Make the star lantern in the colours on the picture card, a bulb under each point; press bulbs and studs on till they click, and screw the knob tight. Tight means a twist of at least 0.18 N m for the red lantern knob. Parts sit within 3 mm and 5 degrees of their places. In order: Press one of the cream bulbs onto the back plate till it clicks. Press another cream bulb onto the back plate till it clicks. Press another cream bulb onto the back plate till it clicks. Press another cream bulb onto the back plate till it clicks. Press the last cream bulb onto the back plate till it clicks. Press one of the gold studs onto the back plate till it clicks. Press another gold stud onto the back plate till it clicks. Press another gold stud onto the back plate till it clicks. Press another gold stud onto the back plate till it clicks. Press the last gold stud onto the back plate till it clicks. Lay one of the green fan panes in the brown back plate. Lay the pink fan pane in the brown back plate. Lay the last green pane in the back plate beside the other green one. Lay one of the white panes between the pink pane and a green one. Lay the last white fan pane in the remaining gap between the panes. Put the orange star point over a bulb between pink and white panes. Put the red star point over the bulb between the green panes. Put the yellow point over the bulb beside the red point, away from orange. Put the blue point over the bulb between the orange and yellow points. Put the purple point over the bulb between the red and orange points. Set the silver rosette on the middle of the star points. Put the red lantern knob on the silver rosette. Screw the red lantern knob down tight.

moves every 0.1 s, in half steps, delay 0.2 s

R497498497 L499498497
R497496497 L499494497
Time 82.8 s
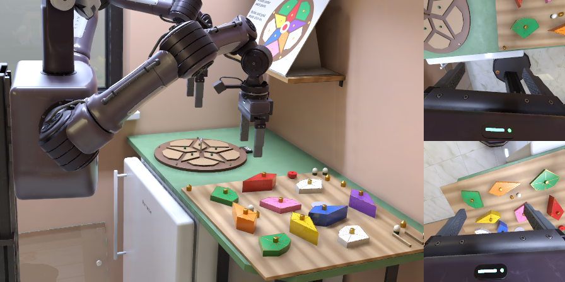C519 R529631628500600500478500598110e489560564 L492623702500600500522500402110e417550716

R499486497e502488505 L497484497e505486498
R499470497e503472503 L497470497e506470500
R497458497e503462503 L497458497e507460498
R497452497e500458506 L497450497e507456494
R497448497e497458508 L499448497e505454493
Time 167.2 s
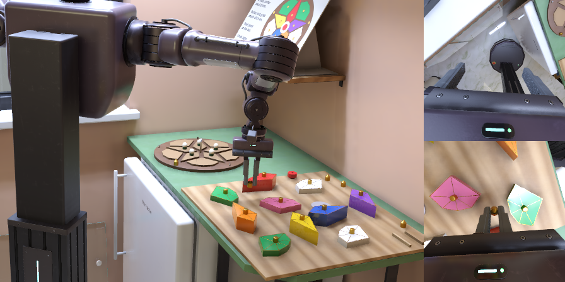C519 R534674677500599488400500504014e539573620 L385589750500600500596500473110e322516706

R482494596
R484498596
R485504597e505508602
R485504597e497504601
R483500598e488504600
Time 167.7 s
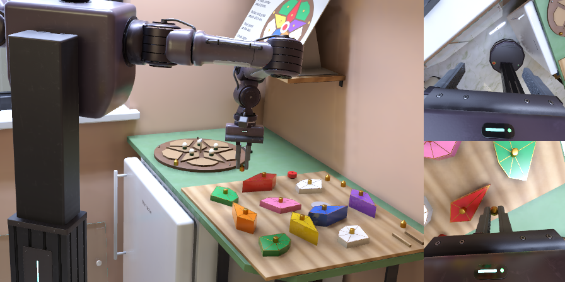C519 R529673705499599488400500504014e546577647 L385589750500600500596500473110e321516706

R478502599e481494604
R479508597e472482611
R483514587e466480603
R486520574e462492580
R490524543e474508552
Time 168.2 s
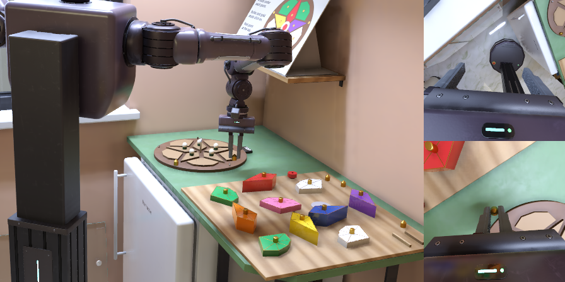C519 R525675732499599487400500504014e542576676 L385589750500600500596500473110e321516706

R495522513
R501512498
R500502496
hold
hold
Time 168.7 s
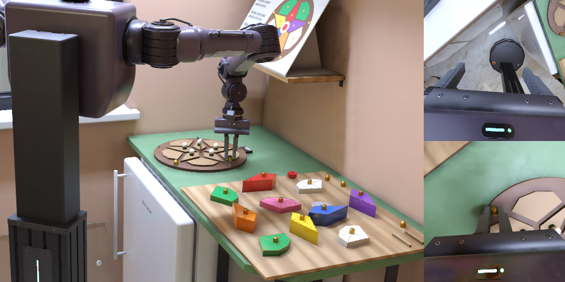C519 R523681743500599488400500503014e536576688 L384589750500600500596500473110e321516706

hold
hold
R500500496
R500504494
R500508494
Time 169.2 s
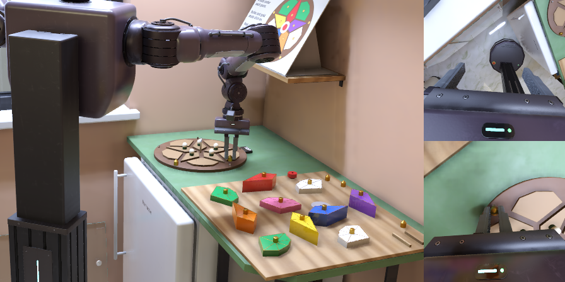C519 R523681744500599488400500503014e536577688 L384589750500600500596500473110e321516706

R500508496
R499506497
R499506497
R499508497
R499508497
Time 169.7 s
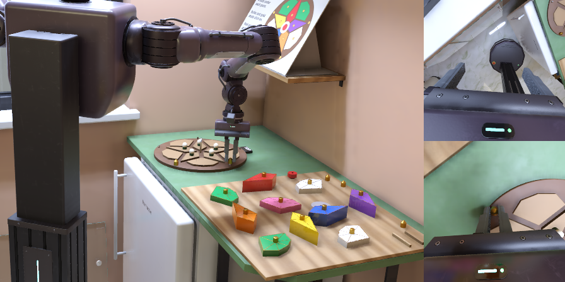C519 R523683743500599488400500503014e536577688 L384589750500600500596500473110e321516706

R501508498
R500508500
R499498497
hold
hold
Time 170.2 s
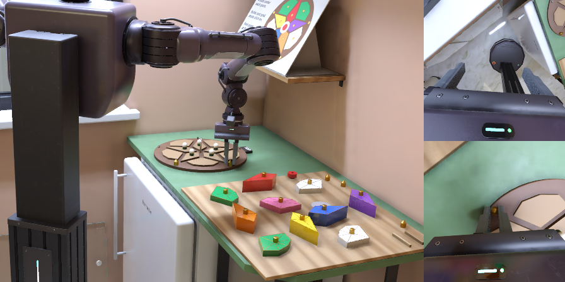C519 R523685743499599488400500504014e536579689 L384589750500600500596500473110e321516706

hold
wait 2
R501498498501500498514
R501498498501500498513
hold
hold
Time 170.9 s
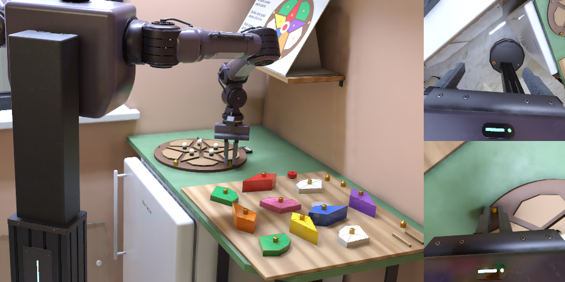C519 R523685743499599488400500503014e536579688 L384589750500600500596500473110e321516706

R501498498500500500500
R501490496
R507478492502500501500
R525472477506502500500
R548476456511504498500
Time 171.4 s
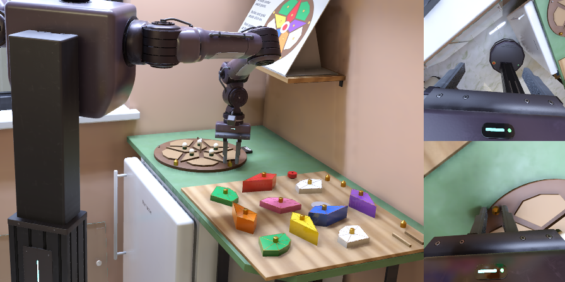C519 R524684742499599488400500503027e536578688 L384589750500600500596500473110e321516706

R558482447513504499500
R554490447513504500505
R546496455511504500500
R542496462509502499500
R550496463510502497500
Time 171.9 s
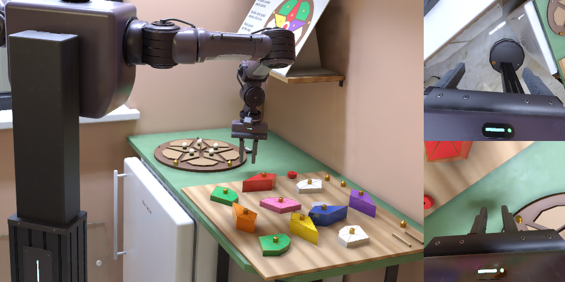C519 R537679731500600499400500507027e544576668 L385589750500600500596500473110e321516706

R566496454513504499505
R583496450516506497500
R596496453518506498500
R602498467518506498500
R601500486518506498500
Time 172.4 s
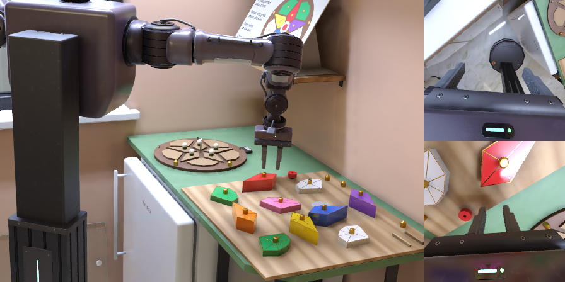C519 R556678719502599511401501511032e546576647 L384589750500600500596500473110e321516706

R599498505518504496503
R600498518517506495500
R596494523516506497500e505500538
R590492521516504497500e503498544
R573494516514504497503
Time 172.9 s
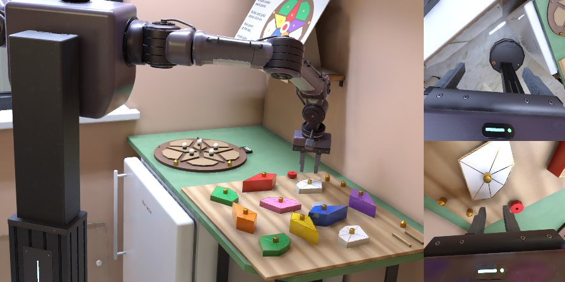C519 R585679719504596527401500516032e546577642 L385589750500600500596500473110e321516706

R543500510508504496494
R519502505503502497500
hold
hold
hold
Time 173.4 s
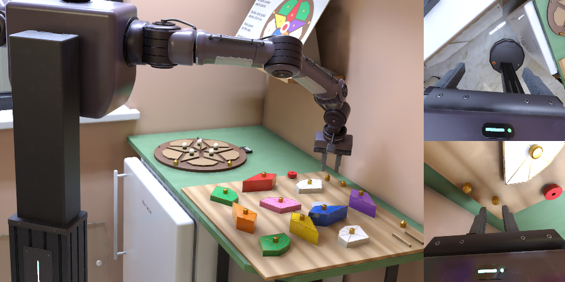C519 R600679722507593535402500518029e546577651 L385589750500600500596500473110e321516706

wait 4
R496496499
hold
R496496499
hold
hold
R494508498
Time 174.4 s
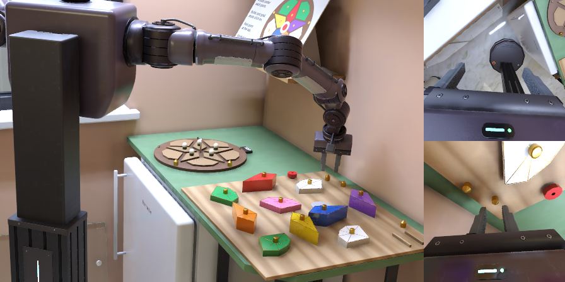C519 R599679723507593535402500519029e546577651 L385589750500600500596500473110e321516706

R492518497
R492520497
R496518499
R498514499
R499510497500500500471
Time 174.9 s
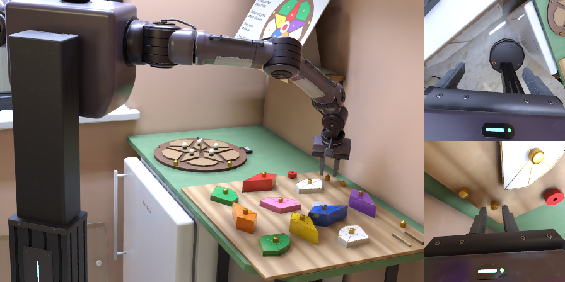C519 R598683722507593535402500518029e546578651 L385589750500600500596500473110e321516706

R497506497
R498504499
R498500499
hold
hold
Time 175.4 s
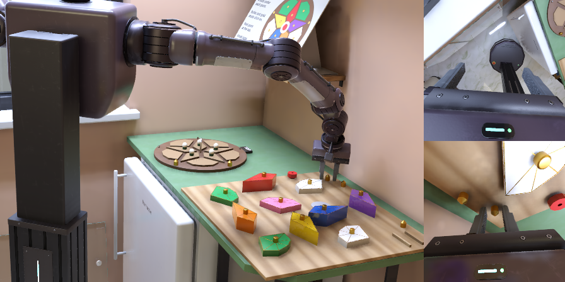C519 R599686722507594535402500518022e546580653 L385589750500600500596500473110e321516706

hold
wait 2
R494476498
R488456498
R459454495
R430462493
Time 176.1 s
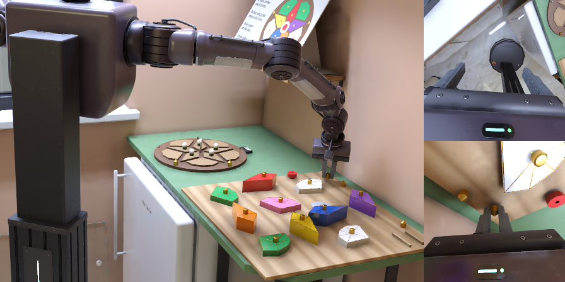C519 R598682722507593535402500519014e546579652 L385589750500600500596500473110e321516706

R419474494
R420488496
R432494500502500501500
R439498499
R425500500
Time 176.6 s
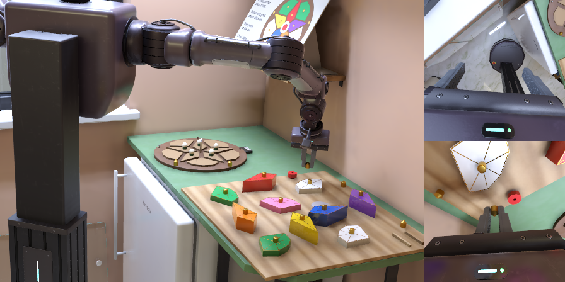C519 R580675721507593535402501519014e545576638 L384589750500600500596500473110e321516706

R406500501
R397498507
R396496517
R398496528
R399496535
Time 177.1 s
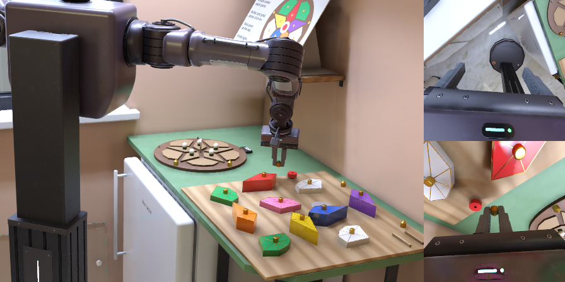C519 R556676723507593536402500519014e544576632 L385589750500600500596500473110e321516706

R403498543
R404500547e511500574
R405496548e507496584
R407492551
R408496553
